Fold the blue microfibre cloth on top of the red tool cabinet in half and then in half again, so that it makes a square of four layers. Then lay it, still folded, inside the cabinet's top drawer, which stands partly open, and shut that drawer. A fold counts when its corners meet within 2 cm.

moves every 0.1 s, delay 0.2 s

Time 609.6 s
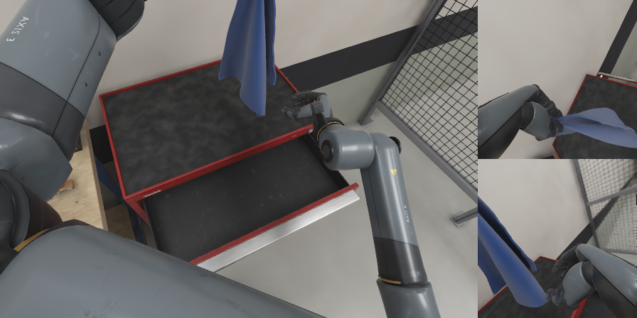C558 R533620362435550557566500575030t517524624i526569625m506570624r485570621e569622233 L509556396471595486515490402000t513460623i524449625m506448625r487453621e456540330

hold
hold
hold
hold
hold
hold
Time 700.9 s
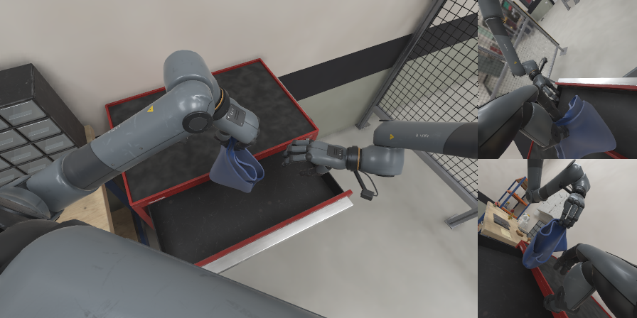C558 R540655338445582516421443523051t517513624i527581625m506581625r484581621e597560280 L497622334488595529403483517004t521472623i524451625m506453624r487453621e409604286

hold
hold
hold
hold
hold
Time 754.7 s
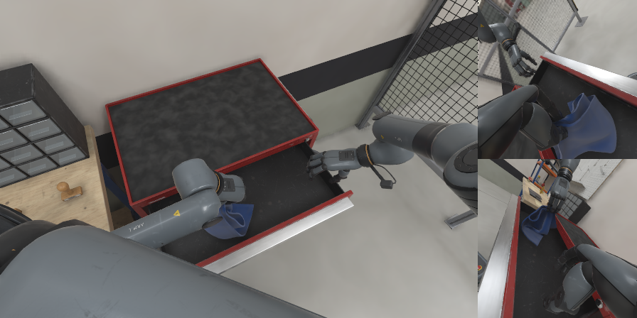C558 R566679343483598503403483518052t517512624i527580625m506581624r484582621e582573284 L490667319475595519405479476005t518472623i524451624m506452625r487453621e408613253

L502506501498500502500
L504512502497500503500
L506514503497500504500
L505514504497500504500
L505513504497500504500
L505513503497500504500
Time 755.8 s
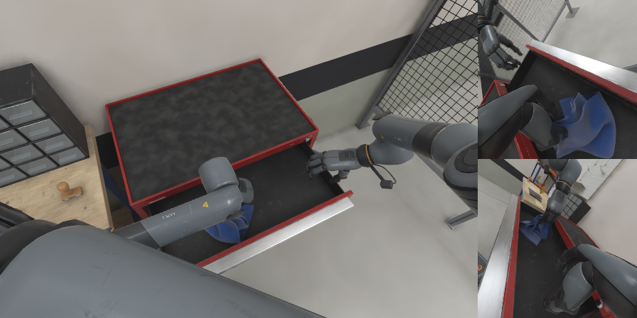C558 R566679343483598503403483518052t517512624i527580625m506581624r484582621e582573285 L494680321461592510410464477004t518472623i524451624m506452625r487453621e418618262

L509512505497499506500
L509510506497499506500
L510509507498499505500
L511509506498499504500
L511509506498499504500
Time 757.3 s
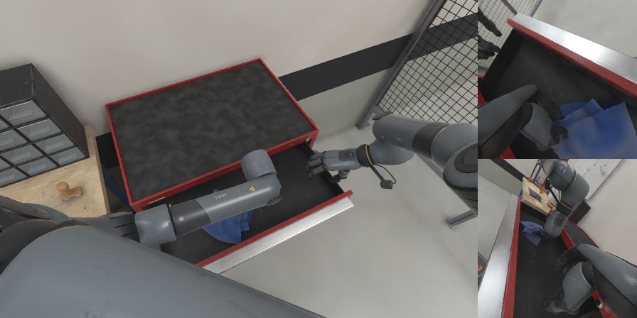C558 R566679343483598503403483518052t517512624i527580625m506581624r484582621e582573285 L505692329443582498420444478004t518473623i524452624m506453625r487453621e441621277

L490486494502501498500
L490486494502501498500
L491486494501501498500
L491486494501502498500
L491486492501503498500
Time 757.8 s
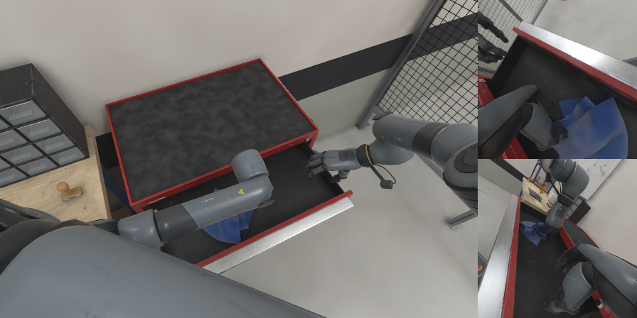C558 R566679343483598503403483518052t517512624i527580625m506581624r484582621e582573285 L501685326447585501417448477004t518473623i524452624m506452625r487453621e435621274

L492486492501503498500
L492487491501503499500
L491488490501504499500
L493491488500505499500
L495494486500506499500
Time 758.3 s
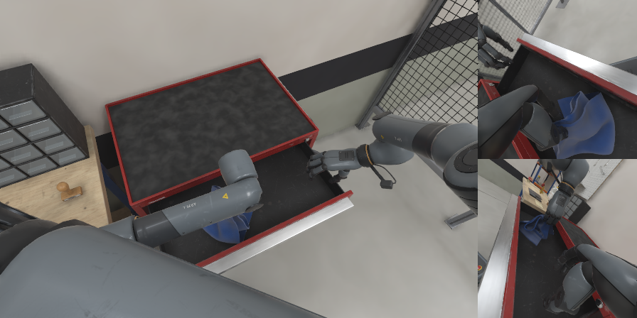C558 R566679343483598503403483518052t517512624i527580625m506581624r484582621e582573284 L497678322450586506414452481004t518473623i524452624m506452625r487453621e426620269

L498497484500507500500
L500502483500507501500
L502506484500507501500
L503509486500507502500
L503513491499505503500
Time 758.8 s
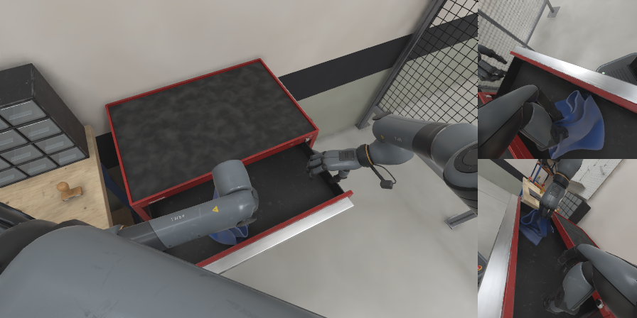C558 R566679343483598503403483518052t517512624i527580625m506581624r484582621e582573285 L495677314452587513412453491004t519473623i524451624m506452625r487453621e420619265

L504515494499503504500
L504516497500502504500
L503514499500501503500
L502512500500500502500
L502509500500500502500
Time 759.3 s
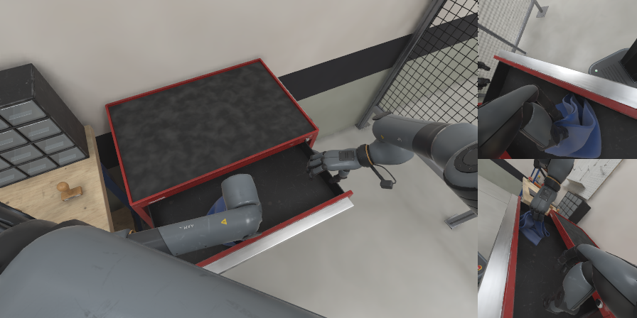C558 R566679343483598503403483518052t517512624i527580625m506581624r484582621e582573284 L497684310448584516415447497004t519473623i524452624m506453625r487453621e423619266

L502505500
hold
hold
hold
L501501505500498500500
L504501511499495501500
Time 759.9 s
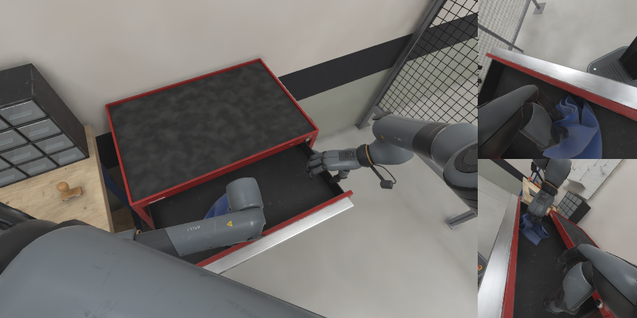C558 R566679343483598503403483518052t517512624i527580625m506581624r484582621e582573285 L498687310446582515416445497004t519473623i524452624m506453625r487453621e425620267

L505501513499494501500
L505502513499494500500
L504502513500494500500
L505502513500494501500
L505502512499494501500
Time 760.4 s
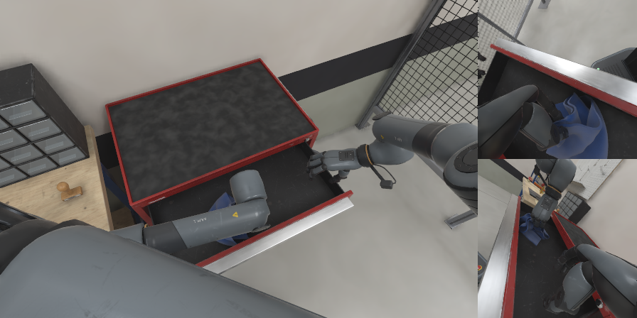C558 R566679343483598503403483518052t517512624i527580625m506581624r484582621e582573284 L499688315444582510417445491004t519473623i524452624m506453625r487453621e429621269

L504503512499494501500
L505503513499494501500
L505503513499494501500
L505502512499493501500
L505502512499493501500
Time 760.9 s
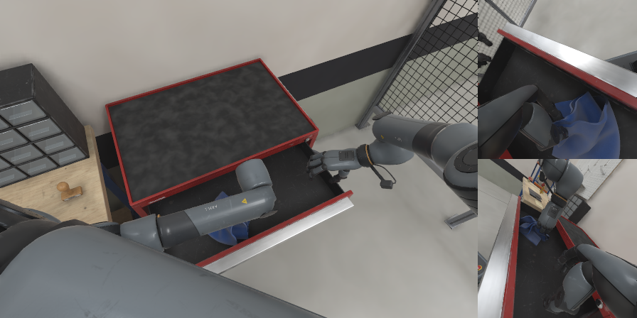C558 R566679343483598503403483518052t517512624i527580625m506581624r484582621e582573285 L502689322442581502420443482004t518473623i524452624m506453625r487453621e436622273

L506503512499494501500
L505504511499494501500
L505506510499494501500
L505508508499495502500
L505507506499497502500
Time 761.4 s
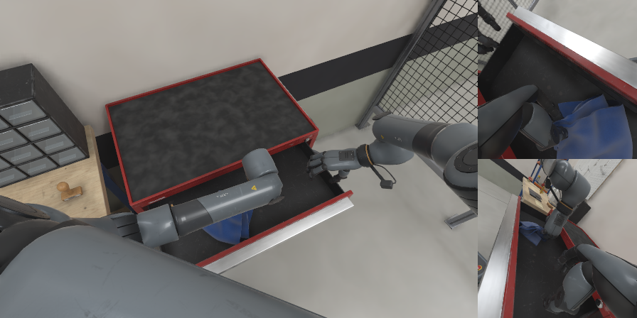C558 R566679343483598503403483518052t517512624i527580625m506581624r484582621e582573285 L505691328441580493423441474004t518473623i524452624m506453624r487453621e443621278

L504506504499498501500
L502504502
L501501500499499500500
hold
L500500500500500500500
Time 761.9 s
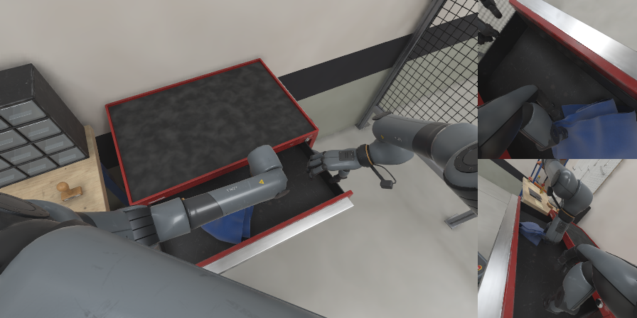C558 R566679343483598503403483518052t517512624i527580625m506581624r484582621e582573284 L507695331439579487427439471004t518473623i524452624m506453624r487453621e448621280

L500500500
hold
L501501504500499500500
L501502509500498500500e504496509
L502502511501498500500e503495513
L502502512501498501500e503495512
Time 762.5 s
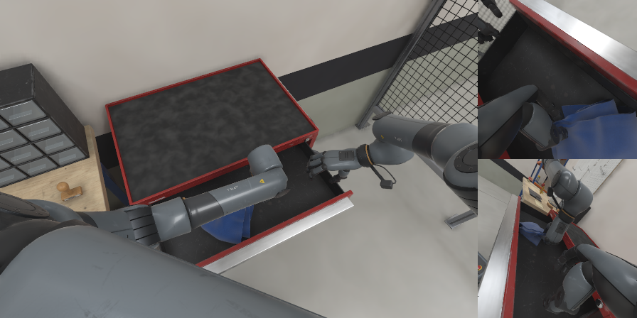C558 R566679343483598503403483518052t517512624i527580625m506581624r484582621e582573285 L507695332440579486427439470004t518473623i524452624m506453624r487453621e449620281

L502501512500498500500e506496510
L502500511500498500500e506496507
L501500510500498500500
L501500510
L502500509500499500500
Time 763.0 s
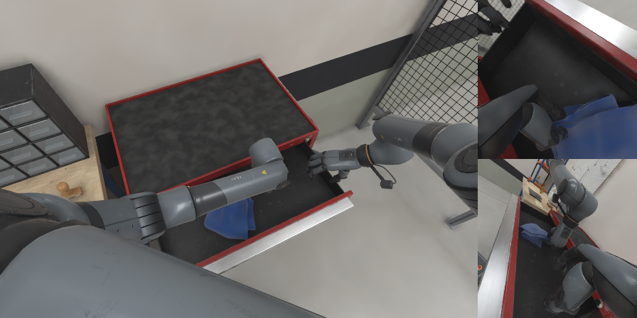C558 R566679343483598503403483518052t517512624i527580625m506581624r484582621e582573284 L508696338440578485428438467004t518473623i524452624m506453624r487453621e452618287

L501500508
L501500505500499500500
L500500501
hold
hold
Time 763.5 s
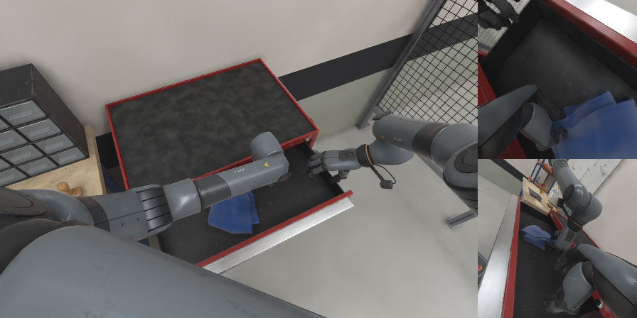C558 R566679343483598503403483518052t517512624i527580625m506581624r484582621e582573284 L509696342440578483429438466004t518473623i524452624m506453624r487453621e455616289

hold
L496494496501501499500
L493488492502501498500
L491486491502501497500
L491487491502501497500
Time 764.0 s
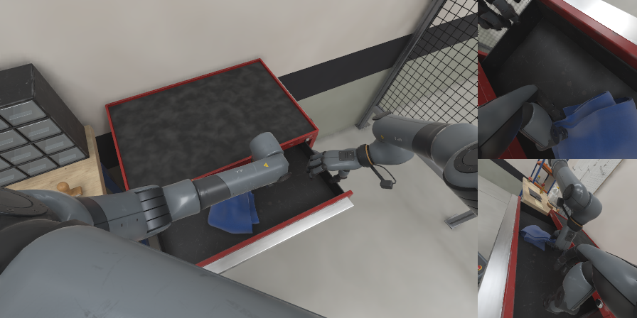C558 R566679343483598503403483518052t517512624i527580625m506581624r484582621e582573284 L508695341441579484428439466004t518473623i524452624m506453624r487453621e453617289

L491487491502501498500
L492487491502501498500
L492487490502502498500
L492487490502503498500
L492487490502503498500
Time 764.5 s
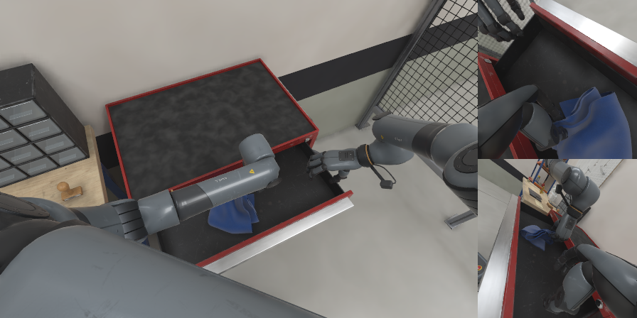C558 R566679343483598503403483518052t517512624i527580625m506581624r484582621e582573285 L504688337445583489425445465004t518473623i524452624m506452625r487453621e442619283

L493487489502503498500
L492488489502503498500
L493488488501504498500
L493488488501504498500
L494489488502504498500
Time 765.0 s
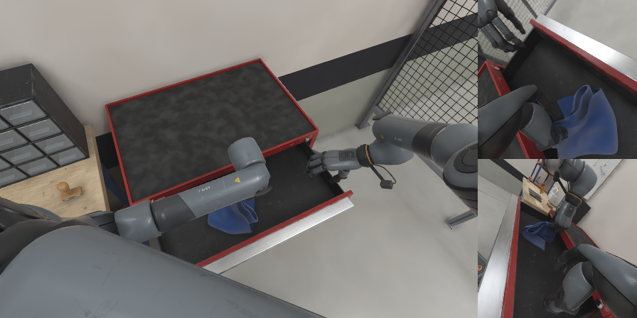C558 R566679343483598503403483518052t517512624i527580625m506581624r484582621e582573285 L500681331448585496420450467004t518473623i524452624m506452625r487453621e432620277

L497493486501505498500
L500496483500507499500
L501499482500508500500
L502501482500508501500
L503503482499508501500
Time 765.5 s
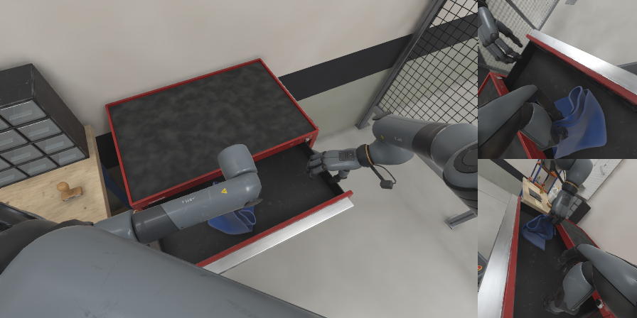C558 R566679343483598503403483518052t517512624i527580625m506581624r484582621e582573285 L498676324451587503415454474004t518473623i524451624m506452625r487453621e425619272

L504505483499508501500
L504508486500507501500
L503512489500506503500
L503515491499504504500
L503516494499503504500
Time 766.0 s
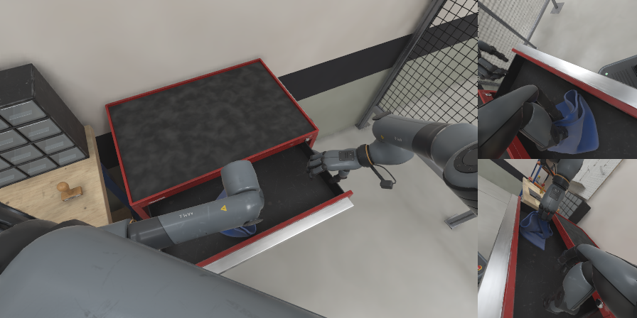C558 R566679343483598503403483518052t517512624i527580625m506581624r484582621e582573285 L499678315451586510413452486004t519472623i524451624m506452625r487453621e423619269

L503515497499502503500
L502514499500501503500
L501512499500500503500
L500510500500500502500
hold
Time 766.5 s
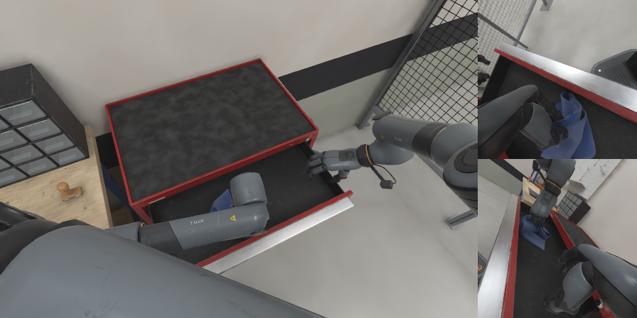C558 R566679343483598503403483518052t517512624i527580625m506581624r484582621e582573284 L500686312445583512416446491004t519473623i524451624m506452625r487453621e427620270

L501502500
hold
L500500500
L500500501
L501500505499498500500
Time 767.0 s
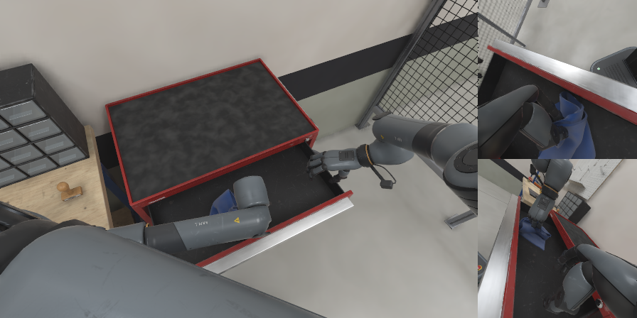C558 R566679343483598503403483518052t517512624i527580625m506581624r484582621e582573285 L501689313444582512417444491004t519473623i524451624m506453625r487453621e429620271

L503501509499496501500
L504502512499494501500
L505502513500494501500
L505501512500495501500
L504501512499495500500
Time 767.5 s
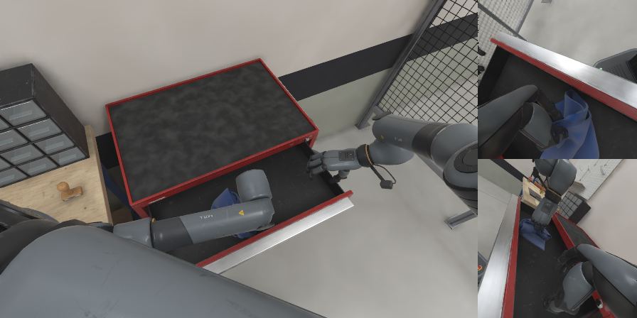C558 R566679343483598503403483518052t517512624i527580625m506581624r484582621e582573285 L502690317442581507419444486004t519473623i524451624m506453625r487453621e432621273

L504502512499494500500
L504502511500494501500
L504502512499495501500
L505502512499495501500
L505503512499494501500
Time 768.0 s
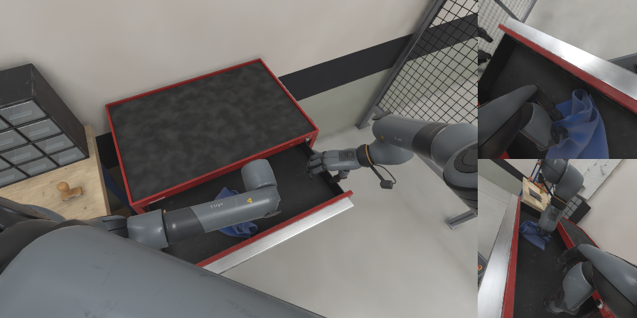C558 R566679343483598503403483518052t517512624i527580625m506581624r484582621e582573285 L504691323441581500421442478004t518473623i524452624m506453625r487453621e437621276

L505503512499494500500
L504502512499495500500
L504502512499495501500
L504503511499495501500
L504504511499494501500
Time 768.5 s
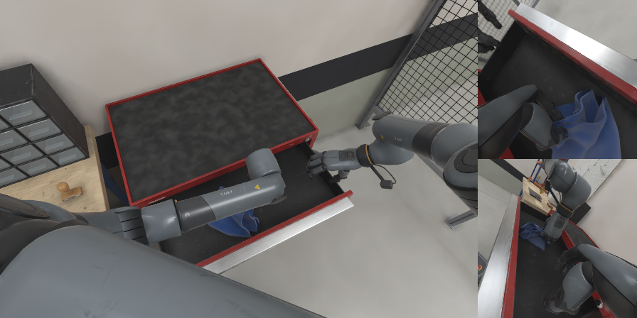C558 R566679343483598503403483518052t517512624i527580625m506581624r484582621e582573285 L507692329440580491424441472004t518473623i524452624m506453624r487453621e444621280

L505505510499495501500
L505506508499496501500
L504506506499497500500
L503505505499498500500e505496509
L501503503
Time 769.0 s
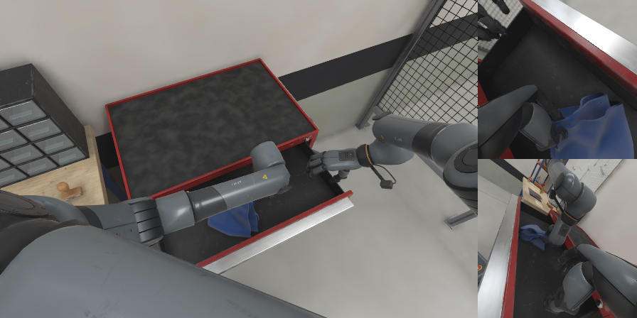C558 R566679343483598503403483518052t517512624i527580625m506581624r484582621e582573284 L509695334440578484429439467004t518473623i524452624m506453624r487453621e451619284

L500501501500499500500
hold
hold
R500498496500502500500 L501500501r500499500
R500496491500504499500 L501501501t501486496i500503498m500498499r499493501
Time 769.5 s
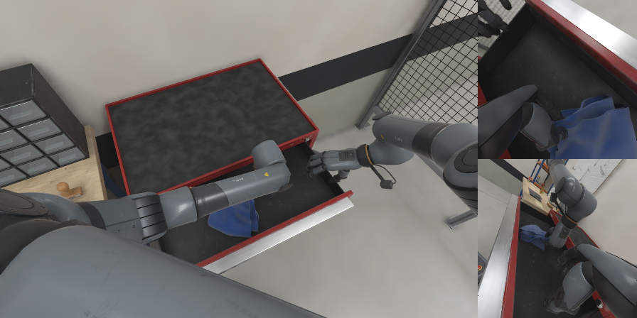C558 R566679343483598503403483518052t517512624i527580625m506581624r484582621e582573284 L510696335440578482429438466004t518473623i524452624m506453624r487453621e452618286

R500495489500505499500 L501501501t500499499i501486501m500485500r498481501
R500495489500505499500 L501500501t499509500i502474500m500475500r498474500
R500495489500504499500 L502499501501500499500t499512501i502476500r498478500
R500495489499505500500 L502498501501500498500t499511501i502482499m500484500r499490499
R500495490499505500500 L502499501502500497500t500505500i501494500r500495499
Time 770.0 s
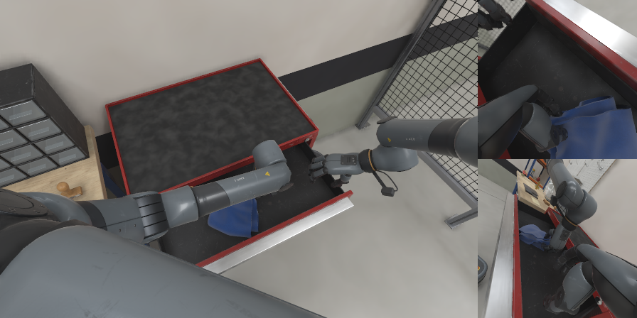C558 R566677338485599505405484525052t517512624i527580625m506581624r484582621e588564284 L510696336440578482429438466025t517476623i525434625m506434624r486432622e453618287

R499495490500505499500 L503499502502500496500t500501500m500497500
R499495490500505499500 L503499502502500495500
R500496490499504499500 L504499503503500494500
R500497494 L506500503503500494500
R499499497500501500500 L507500504503500494500
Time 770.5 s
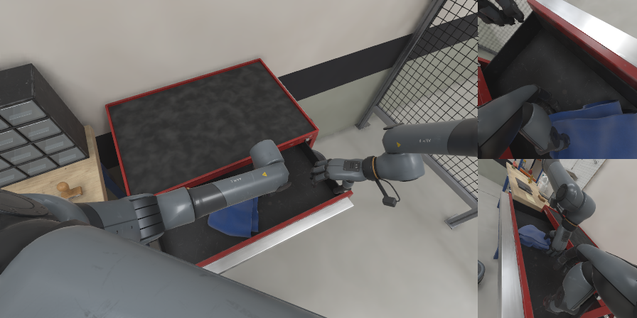C558 R566675333487599505407486534052t517512624i527580625m506581624r484582621e593556283 L512696337446583486425445463043t517483624i526424625m506424624r485424621e451618286

L507498504503500494500
L506496504503500494500
L505493504503500494500
L504489503503500493500
R500499500 L502484501503500492500
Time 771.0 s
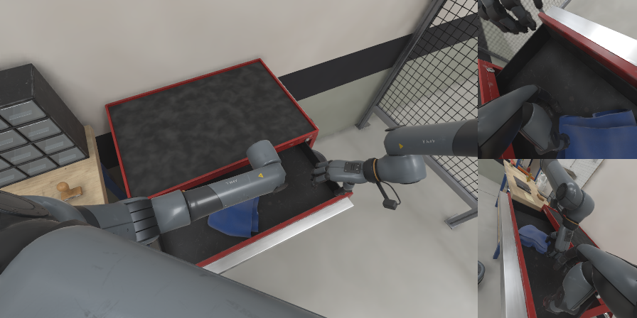C558 R566674332487599505408486536052t517512624i527580625m506581624r484582621e595555282 L516695339456589491419456461043t517483624i526424625m506424624r485423621e449619284

L500482500503500492500
L498480501503499490500
L497479502501497488500
L496478503500497488500
L496478503500497489500
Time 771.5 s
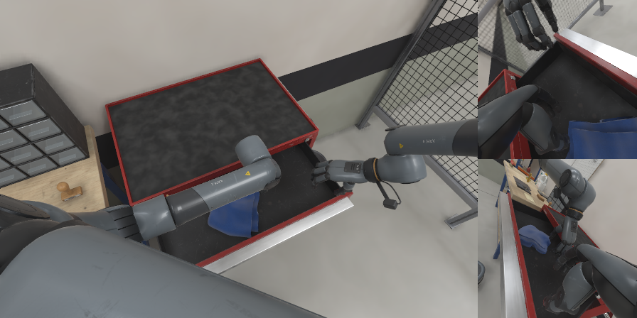C558 R566674332487599505408486535052t517512624i527580625m506581624r484582621e595554282 L517686341472596496414473458043t517483624i526424625m506424624r485423621e441620280

L496481502500498490500
L497486501500498492500
L499492500
hold
L500500500500500500500
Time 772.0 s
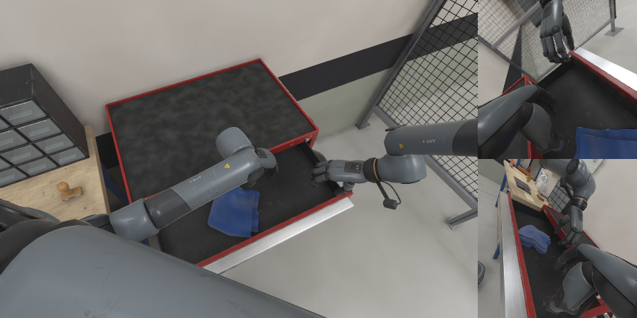C558 R566674332487599505408486536052t517512624i527580625m506581624r484582621e595554282 L516676342490599495412489453043t517483624i526424625m506424624r485423621e433620275

hold
L500501500501501499500t500502500i500498500m500497500r500498500
L499505501504506498500t500508500i501492500m500492500r499492500
L497509501508511497500t500513500i501487500m500487500r499487500
L496511502510513496500t500517500i502484500m500484500r499484500
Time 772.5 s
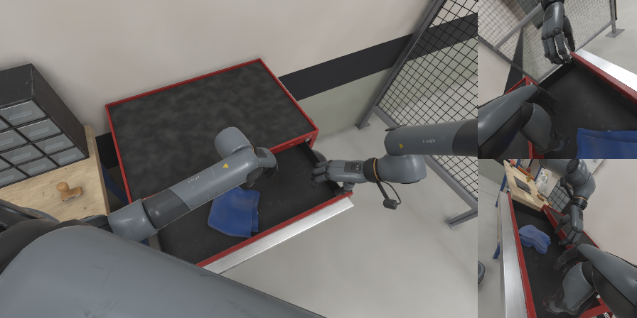C558 R566674332487599505408486536052t517512624i527580625m506581624r484582621e595554282 L516676342491600497411491455045t517484624i526423625m506422625r485422621e432620275

L496512502511514495500t500517500i502483500m500482500r498483500
L496512502511514495500t500514499i501489500m500486500r499487500
L496511503510513495500r499492500
L497511502510513496500i500497500
L497513503510513496500
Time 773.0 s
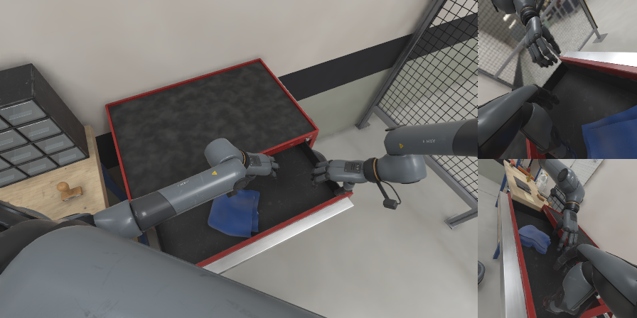C558 R566674332487599505408486536052t517512624i527580625m506581624r484582621e595554282 L515682344501599517403505478091t517507624i528400625m506399625r483399621e425618275

L497518505506508497500
L495522507
L497520506
L498515504500500500500
L499508502
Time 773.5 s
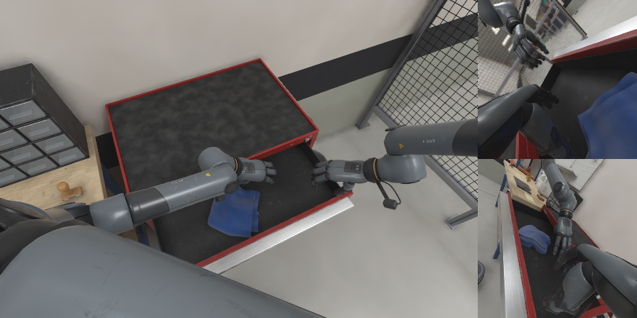C558 R566674332487599505408486536052t517512624i527580625m506581624r484582621e595554282 L513691347508596528401511493095t517509623i529398625m506398625r482398621e422615280

hold
hold
hold
L498505496503500500500
L497509494504500501500
L496511495503500501500
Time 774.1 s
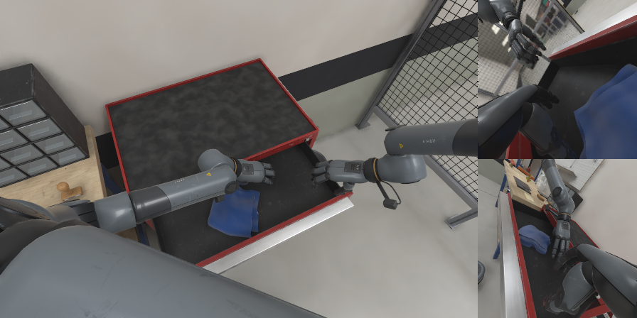C558 R566674332487599505408486536052t517512624i527580625m506581624r484582621e595554282 L512694348508596528401511493095t517509623i529398625m506398625r482398621e423615281

L497511498
L497510499
L497508501
hold
hold
